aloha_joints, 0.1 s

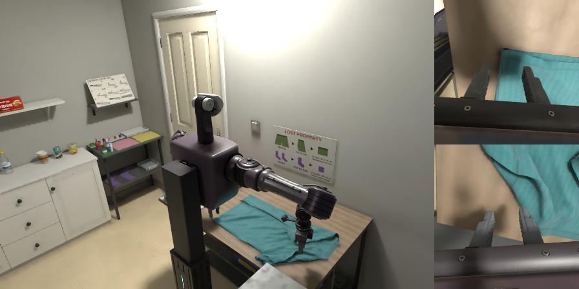R joints 88 93 -124 124 -59 -20 6, 269 -371 108, 0 0 -100, 94 33 0, 34. L joints 71 55 -124 127 -50 -35 60, 232 191 55, -1 -4 -100, 100 -1 -1, 44. Torso joints 846. Base. Camera -697 -884 1100, 63 68 -39, 71 -70 -7
[1.247, 0.968, -2.172, 2.212, -0.871, -0.613, 1.046, 0.40, 1.529, 1.624, -2.162, 2.170, -1.022, -0.342, 0.109, 0.31, 0.846, 0.000, 0.000, 0.000]

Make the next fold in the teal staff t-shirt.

[1.229, 0.955, -2.174, 2.189, -0.848, -0.618, 1.031, 0.40, 1.502, 1.585, -2.173, 2.148, -0.981, -0.348, -0.005, 0.31, 0.846, 0.000, 0.000, 0.000]
